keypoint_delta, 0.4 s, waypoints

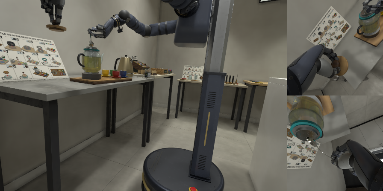R -312 -170 946, -98 6 -17, 14 86 -49, 0, tips 14 42 125, 23 53 125, 7 53 125, -10 43 56, -22 42 51. L -370 -155 700, 0 100 0, 71 1 -70, 20, tips 14 -29 124, 23 -63 125, 6 -65 125, -10 -43 56, -22 -41 51. Base. Camera 931, 1 19 98, 100 -7 0

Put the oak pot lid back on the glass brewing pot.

R497489520499502502501496494t502515495i499491496m499493496r500500500l500500500 L500500500489500511511500490t501480494i499507498m500511495r500500500l500500500
